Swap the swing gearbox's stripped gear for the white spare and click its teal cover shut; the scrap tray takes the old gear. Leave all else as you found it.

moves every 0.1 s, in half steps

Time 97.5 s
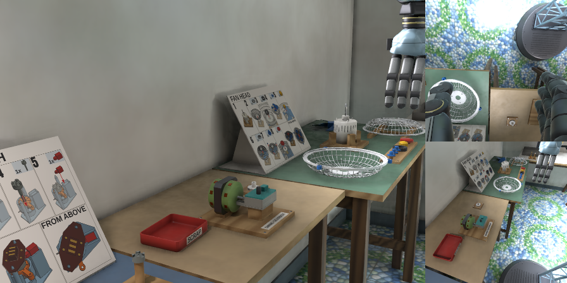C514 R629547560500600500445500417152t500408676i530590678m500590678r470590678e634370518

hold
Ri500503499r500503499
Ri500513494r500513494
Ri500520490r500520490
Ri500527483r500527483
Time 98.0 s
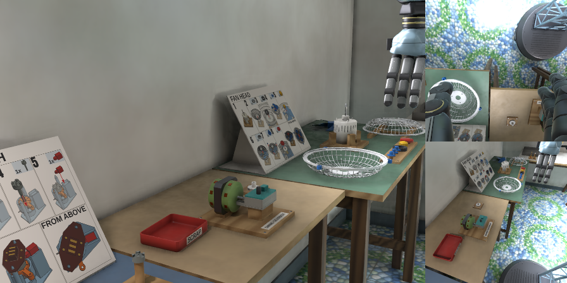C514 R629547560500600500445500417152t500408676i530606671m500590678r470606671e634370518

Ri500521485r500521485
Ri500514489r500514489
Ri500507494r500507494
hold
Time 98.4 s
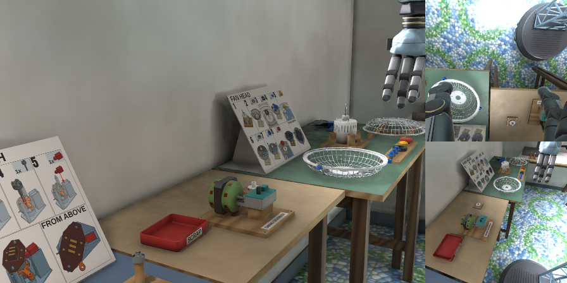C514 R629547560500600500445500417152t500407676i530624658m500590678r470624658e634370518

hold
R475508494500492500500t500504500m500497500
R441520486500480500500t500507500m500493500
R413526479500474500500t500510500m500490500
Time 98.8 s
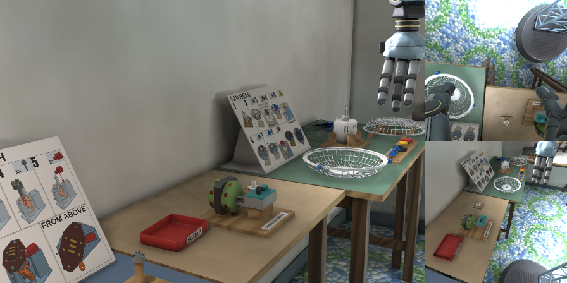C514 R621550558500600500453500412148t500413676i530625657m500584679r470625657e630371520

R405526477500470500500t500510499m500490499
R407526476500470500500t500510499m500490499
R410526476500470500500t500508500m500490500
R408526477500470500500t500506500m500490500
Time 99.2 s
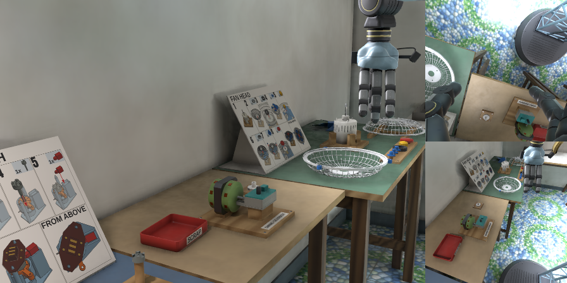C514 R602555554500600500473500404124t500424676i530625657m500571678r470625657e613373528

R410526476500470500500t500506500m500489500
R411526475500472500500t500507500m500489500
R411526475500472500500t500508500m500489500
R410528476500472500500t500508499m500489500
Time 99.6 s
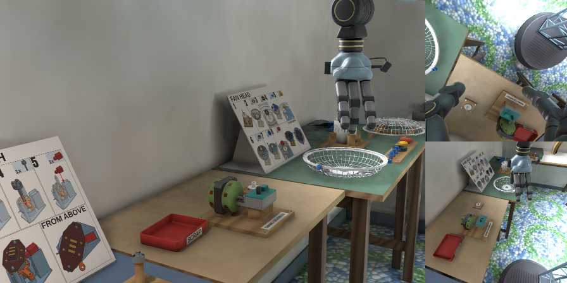C514 R583561549500600500494500400103t500432676i530625657m500558678r470625657e592377532

R408526477500470500500t500508500m500489500
R408528477499470498500t500509500m500490500
R408530477500470500500t500509500m500495500
R408530477500470500500t500509500m500496500
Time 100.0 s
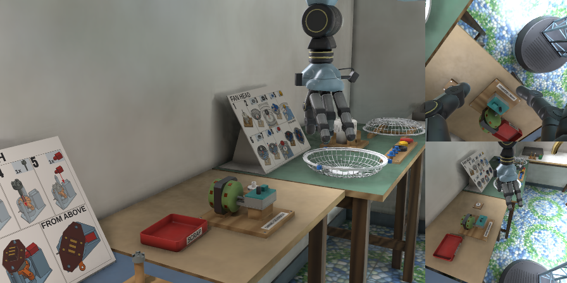C514 R563567544500600500516500401083t500441676i530625657m500548678r470625657e570382534

R407530476500472500500t500509500
R429520481502478499500t500509500
R467510491t500501500i500499501m500495500r500499501
R495500499t500507499i500495505m500485498r500495505
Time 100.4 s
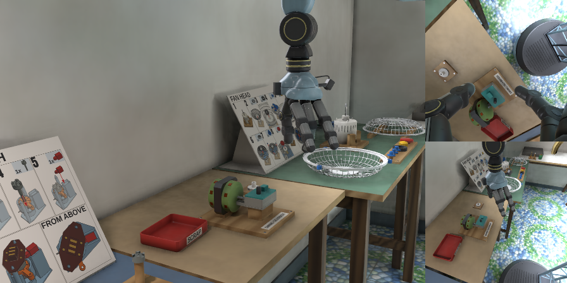C514 R552571541501600500529500404072t500448676i530624657m500544678r470624657e553386531

Rt500502500i500501500m500501500r500501500
Rt500503500i500501499r500501499
Rm500508501
Rt500501500i500502498r500502498
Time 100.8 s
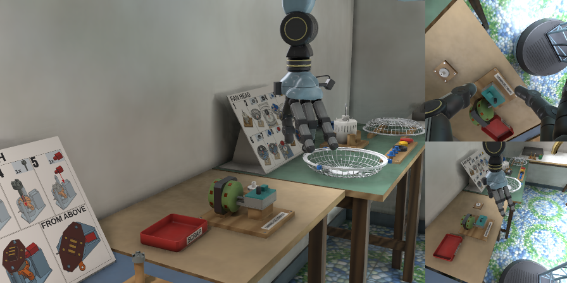C514 R552571541500600500528500404070t500451676i530622660m500545678r470622660e553386531

R500500500
hold
R497500499
hold
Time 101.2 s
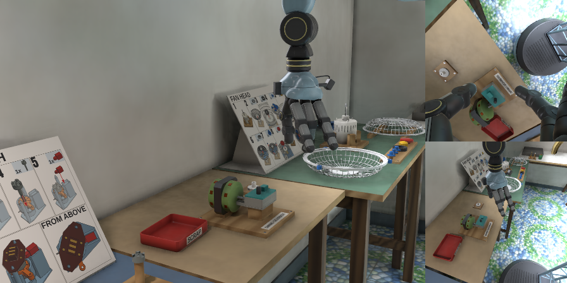C514 R551571541500600500528500404070t500452676i530623659m500545678r470623659e553386531

hold
R487508498500486500500t500502500i500502498m500498500r500502498
R476516498498474501500t500506500m500494500
R468520498498470501500t500509500m500491500
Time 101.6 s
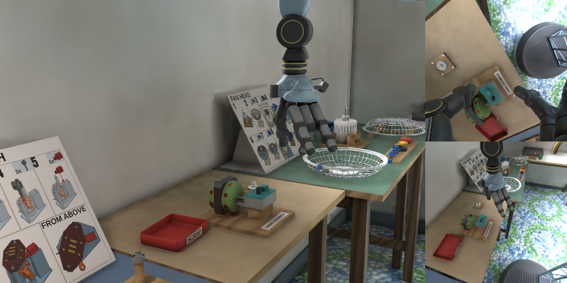C514 R549573541500600500537500407067t500453676i530622659m500543678r470622659e551388532

R472520496500470500500t500511500m500489500
R470520497500468500500t500510500m500495500
R466520497501468502500t500505500m500495500
R468520498501468502500t500501500m500498500
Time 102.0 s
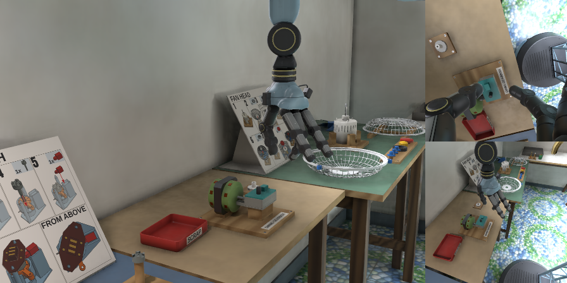C514 R542577540500600500558500418048t500464676i530622660m500535678r470622659e546392531

R470520497500470500500t500505499i500501499m500490498r500501499
R468520498500470500500t500502500i500503497m500499500r500503497
R468520498500468500500t500504499i500502498m500496499r500502498
R467520496500468500500t500501500i500505496m500503501r500505496
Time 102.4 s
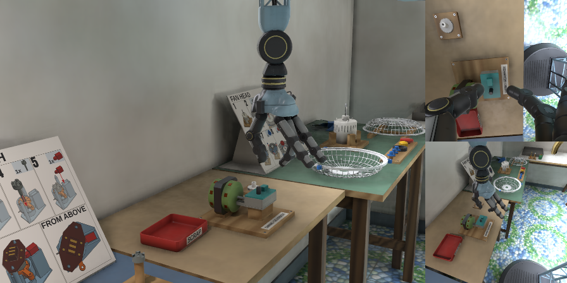C514 R535582540500600499577500436039t500467675i530621660m500529677r470621660e540397531

R467520496501472502500
R476534498501482502500t500499501i500503497r500503497
R486546499t500499500m500501500
R494534501
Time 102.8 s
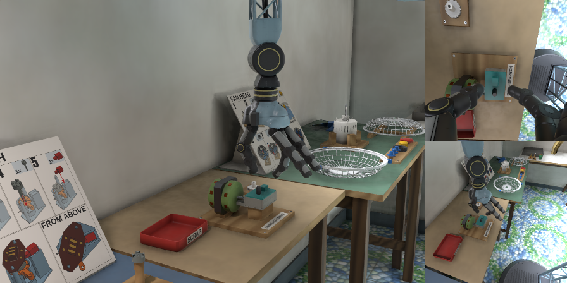C514 R530590539499600499584500445042t500466676i530625657m500531678r470625657e534404531

R498512501
hold
hold
hold
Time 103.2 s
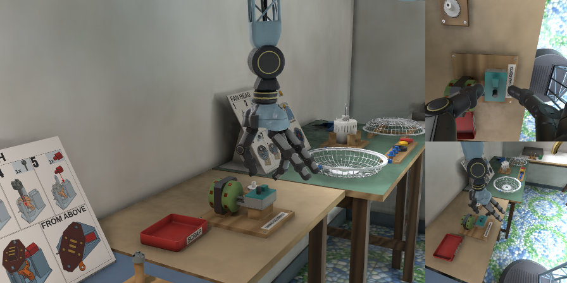C514 R530590539499600500584500445042t500466676i530625657m500532678r470625657e532405530

hold
R503500501
hold
R501500502
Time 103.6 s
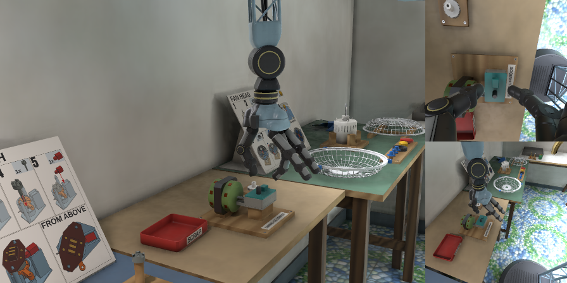C514 R530590539499600500584500445042t500466676i530625657m500532678r470625657e532405530

hold
hold
hold
R499512498t500503500m500497500
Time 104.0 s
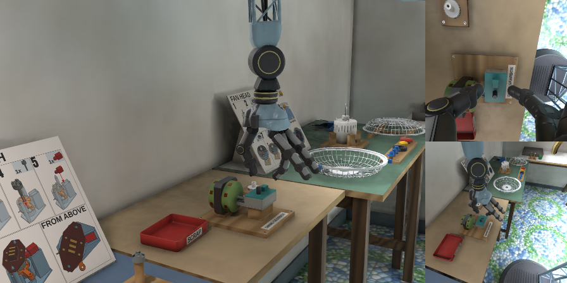C514 R530590540499600500584500445042t500466676i530625657m500532678r470625657e532405530

R499526498t500504500m500495500e480526498
R498534497501498497500t500504500m500495500e468534493
R499532494t500504500m500495500e466532490
R497518495t500504500e473520490
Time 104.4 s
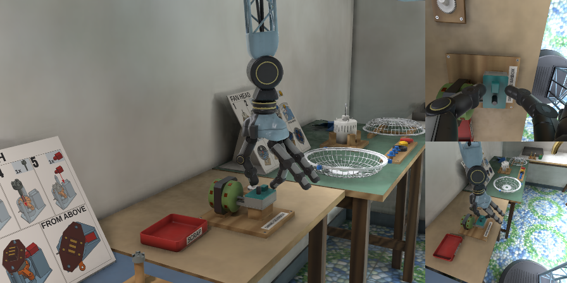C514 R530596539500600500584500446033t500470676i530625657m500526678r470625657e527411530

Rt500502500i500499501m500496499r500499501e487508494
Rt500508498i500495504m500488496r500495504e493500495
Rt500502500i500501500m500499500r500501500e496502498
Rt500503499i500500501m500496499r500500501e500500500
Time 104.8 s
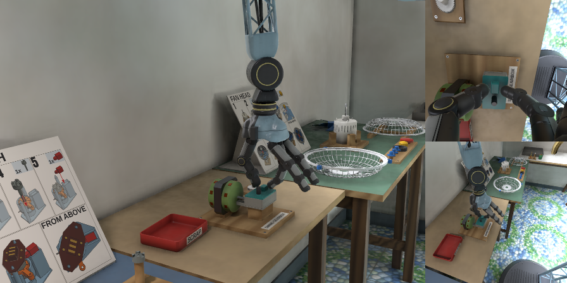C514 R530597539500600500584500446021t500475675i530623658m500519677r470623658e525412529

Rt500498501i500503498m500506502r500503498
hold
hold
R500502500
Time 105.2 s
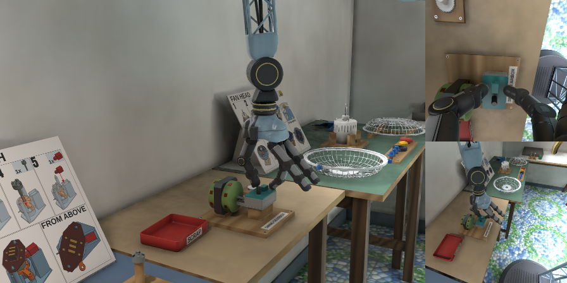C514 R530597539500600500584500446026t500474675i530625657m500523678r470625657e526412529

R500504500
hold
R500502500
R502504499
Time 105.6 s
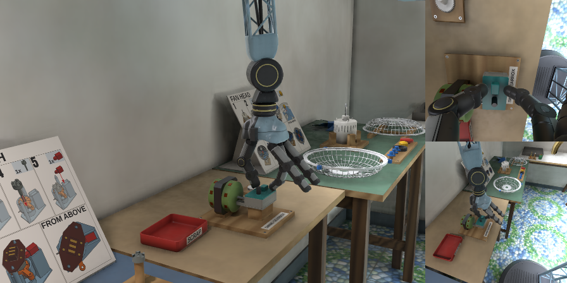C514 R530597539500600500584500446027t500474676i530625657m500524678r470625657e525413529

Re497504499
R499504498
hold
R500500500
hold
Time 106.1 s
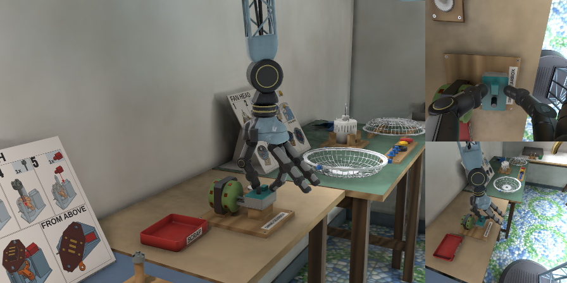C514 R530598539501600500584500446027t500474676i530625657m500524678r470625657e525414529

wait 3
Rm500500501
hold
R499500498499500498500t500504500m500497500
R500502500498500497500m500495500
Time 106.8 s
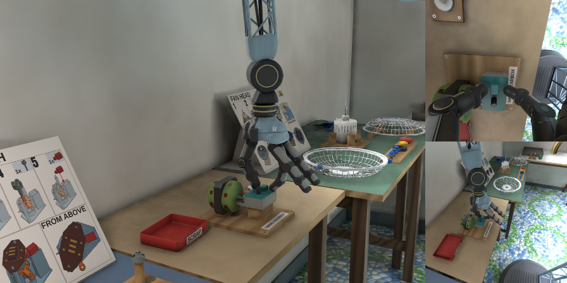C514 R530598538501600500584499446026t500474676i530625657m500523678r470625657e526413529

R501502502498500497500t500499500m500495500
Rt500499500m500495500
Rm500495500
Rm500495500
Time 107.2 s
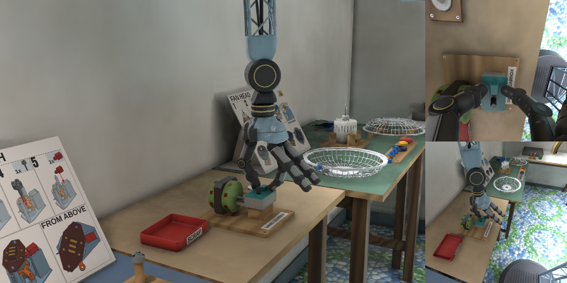C514 R530598538503600499584497446022t500473676i530625657m500518678r470625657e529413532

Rm500495500
Rm500494500
Rm500494500
Rm500494500
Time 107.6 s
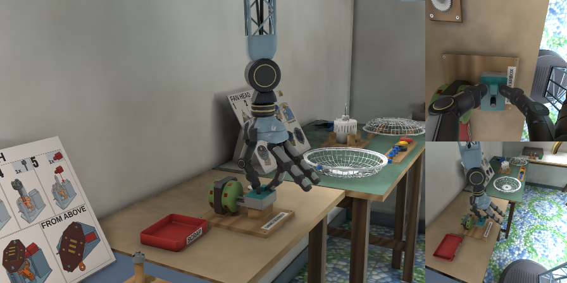C514 R531598538503600499584497446019t500473676i530625657m500515679r470625657e530413532

Rm500496499
Rt500506498i500499501m500491496r500499501
Rt500512496i500496504m500483492r500496504
Rt500518494i500492507m500476488r500492507
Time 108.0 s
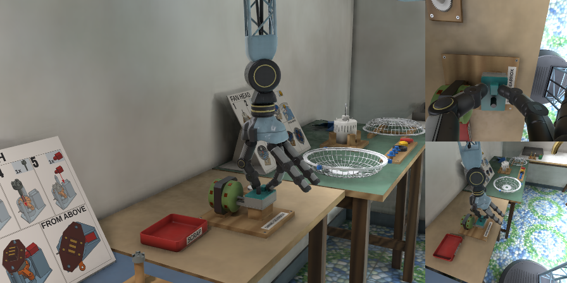C514 R530598539502600499584497446016t500473676i530622659m500513678r470622659e530413532

R496500500i500491507r500491507
Rt500517494i500492506r500492507
Ri500492506r500492506
Ri500492505m500477489r500492505
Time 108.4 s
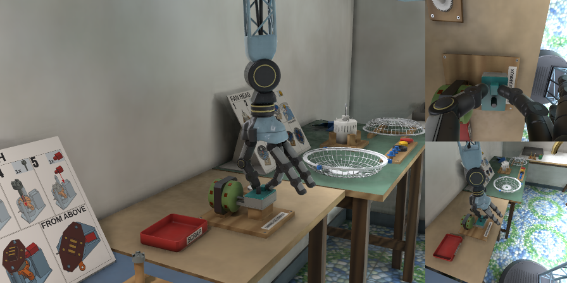C514 R530598539503600499584497446015t500474676i530612667m500512678r470612667e529413531

Ri500492505r500492505
Ri500494504r500494504
Ri500493504r500493504
hold
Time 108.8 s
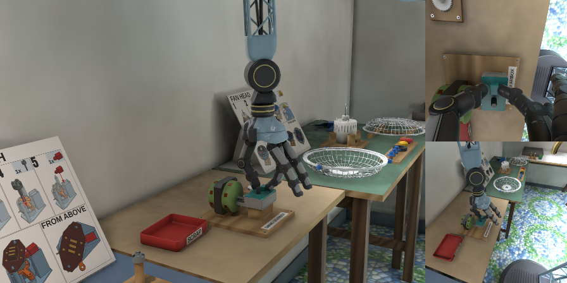C514 R530598539503600499584497446015t500474676i530603673m500512678r470603673e529413531

Ri500497501r500498501
Ri500497501r500498501
Ri500497501r500498501
R500500500i500495502
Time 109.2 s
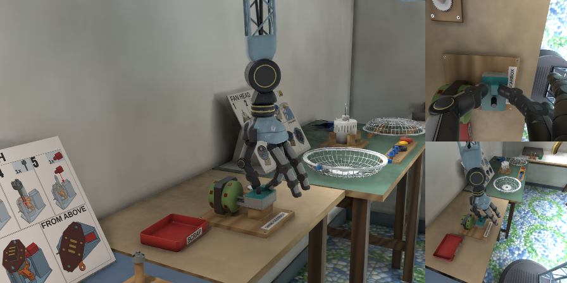C514 R530598539502600499584497446015t500474676i530599674m500513678r470600674e529413531

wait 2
Ri500498501r500498501
hold
R500500500500500500500
hold
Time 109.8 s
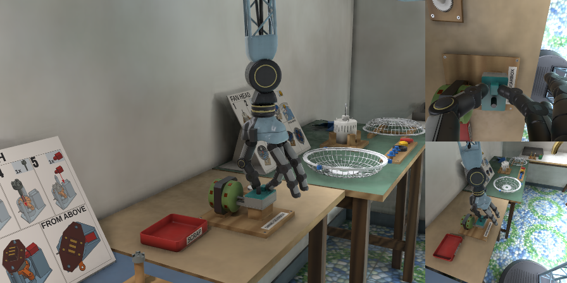C514 R530598539502600499584498446015t500474676i530594676m500512678r470598675e528413531

hold
hold
Rt500510497m500486494
Rt500502499m500497499
Rt500499500m500501500
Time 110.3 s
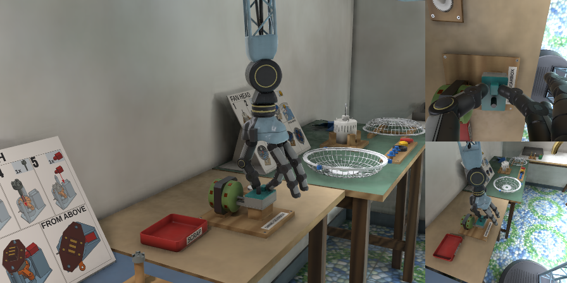C514 R530598539502600499584498446016t500474676i530594676m500513678r470598675e528413531

hold
Rt500498500m500501500
hold
R500500500t500499500m500501500
R498496501t500501500
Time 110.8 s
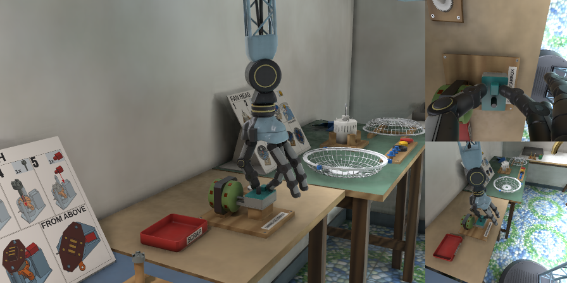C514 R530598539502600499584498446020t500472676i530594676m500515678r470598675e528413531

R497494499499500498500
Rt500502500
R500498500t500503500m500499499
Rt500503500
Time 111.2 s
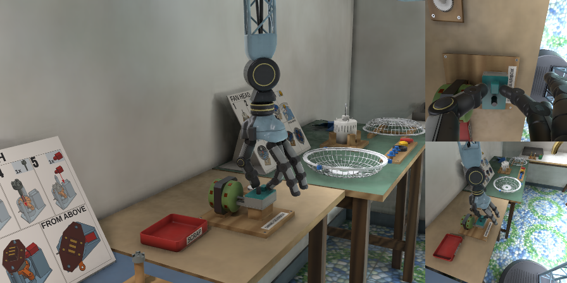C514 R530597539503600498584497446019t500474676i530594676m500516678r470598675e530413532

Rm500499500
hold
Rt500501500
hold
R502504499
R501506497t500503500i500530480r500527481
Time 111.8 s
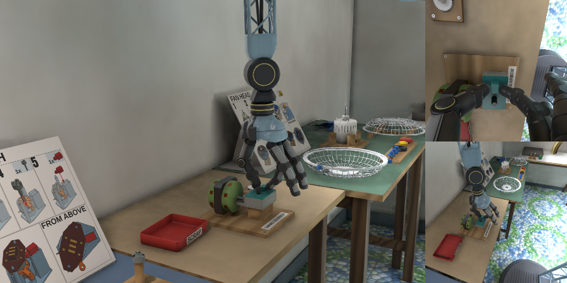C514 R530597539503600498584497446016t500476676i530594676m500515678r470598675e530413532

Rt500505500
hold
Rt500505500
Rt500504498i500502499m500492497r500501500
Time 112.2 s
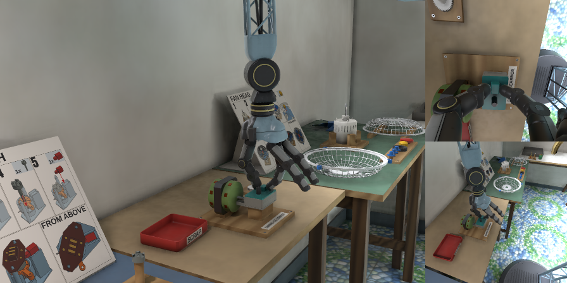C514 R530598539502600499584497446014t500479676i530623657m500516678r470624657e529413532

Rt500509496i500498502m500483493r500494505
Rt500515494i500494505m500476489r500493506
Ri500492506r500492506
Rt500515494i500492506r500492506
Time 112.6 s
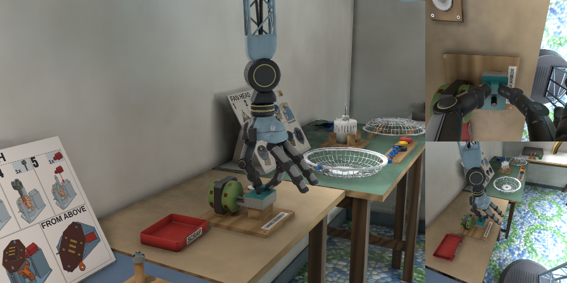C514 R530598538502600499584497446010t500480676i530619661m500513678r470618663e529413531

Ri500492506r500492506
Ri500492505r500492505
Ri500492505r500492505
Ri500492505r500492505
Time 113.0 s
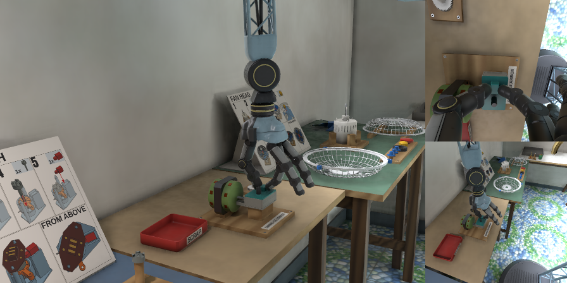C514 R530598538503600499584497446010t500480675i530609668m500513678r470608669e529413531

Ri500493504r500492505
Ri500493504r500492504
Ri500494504r500494503
Ri500495503r500495502
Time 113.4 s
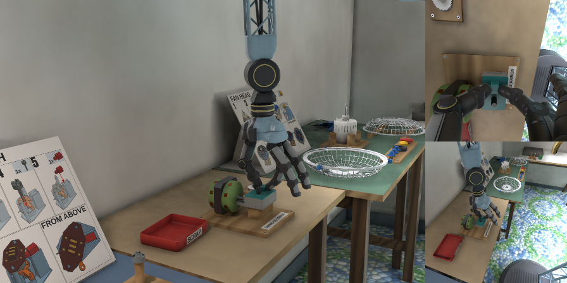C514 R530598538503600499584497446010t500480675i530601673m500513678r470598675e529413531

Ri500494503r500496502
R502500499
R502498499
R500496500
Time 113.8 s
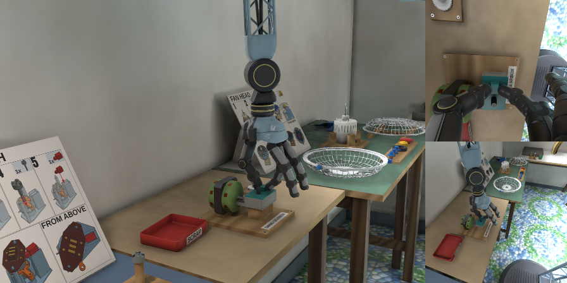C514 R530598538503600499584497446010t500480675i530596676m500513677r470595676e529413532

hold
R500494500
R499492498
hold
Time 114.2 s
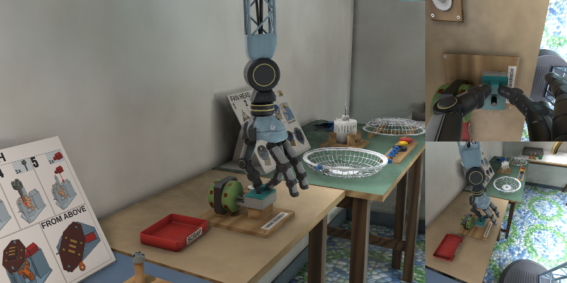C514 R530597538503600498584497446010t500480675i530595676m500513678r470594677e530412532

R500494500
R501496502
R501496502
R502496499
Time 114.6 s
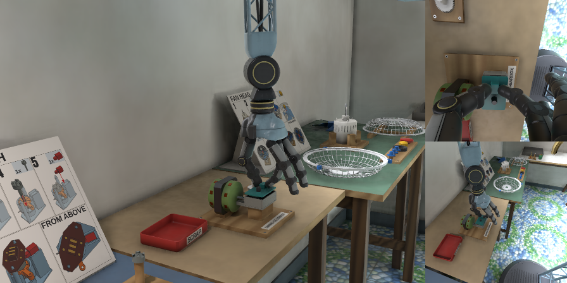C514 R530596539503600499584497446010t500480675i530595676m500513678r470594677e531411532

hold
R500496500
hold
hold
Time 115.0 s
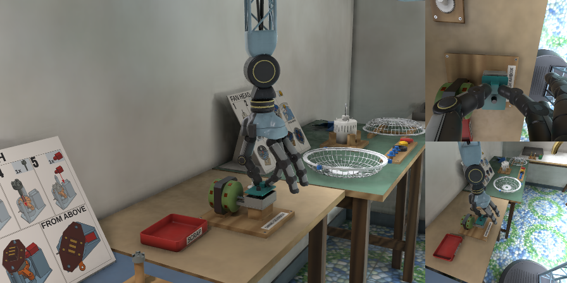C514 R530595539503600499584497446010t500480675i530595676m500513678r470594677e531411532

hold
hold
R500494500
R500488500
R500484500
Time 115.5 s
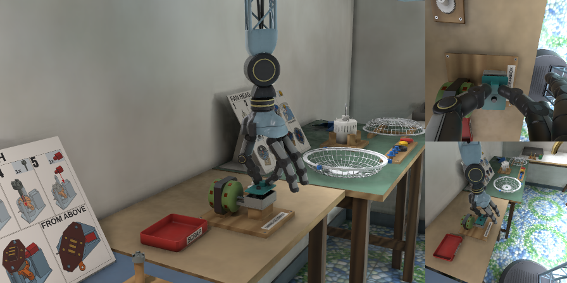C514 R530594538503600498584497446010t500480675i530595676m500513678r470594677e532409532

R500486500
R500486500
R500486500
R504486502
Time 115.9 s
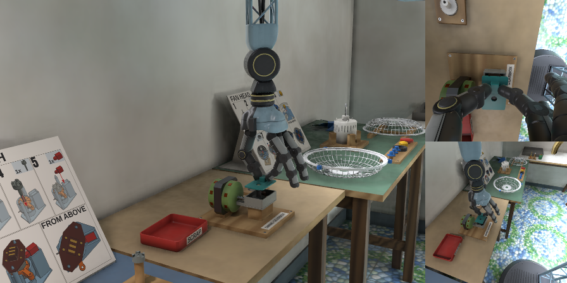C514 R530591539503600499584497446010t500480675i530595676m500513678r470594677e534407532

R509486504
R510484506
R513484506
R526492517
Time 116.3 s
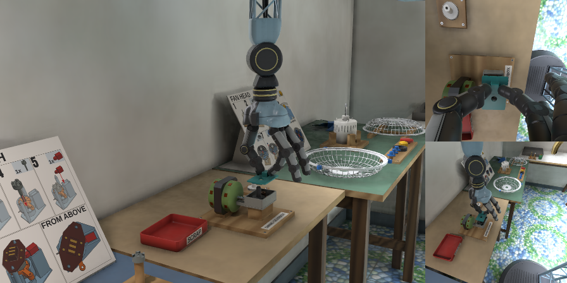C514 R532588540503600499584497446010t500480675i530595676m500513678r470594677e538403533

R542500529
R553506536
R554508538
R553508536
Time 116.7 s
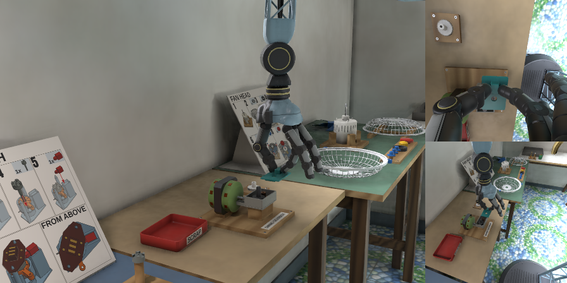C514 R542589546503600498584497446010t500480675i530595676m500513678r470594677e551405539

R552506534
R552506537e591510528
R552510537e595516528
R543522530e566526522
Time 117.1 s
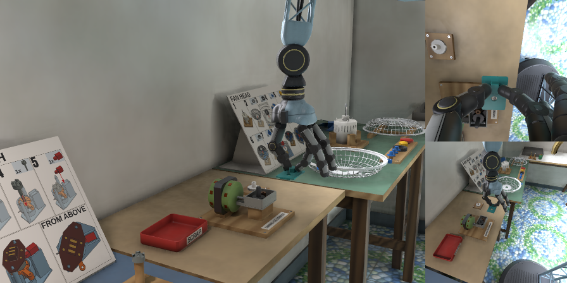C514 R553590554503600498584497446010t500480675i530595676m500513677r470594677e569407545

R533534520e532534516
R528540516e517540513
R528540516e512540512
R521542513e501538509
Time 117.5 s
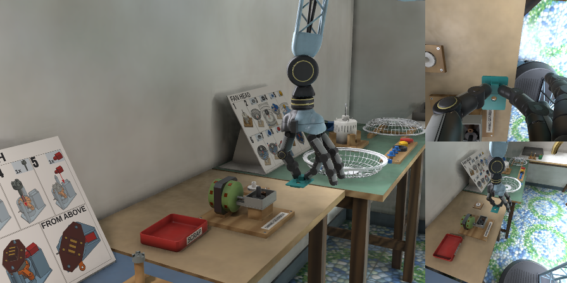C514 R560598558503600498584497446010t500480675i530595676m500513677r470594677e576415548

R507544505e485538506
R496546500e473542504
R495542499e467540503
R499526498e475524501
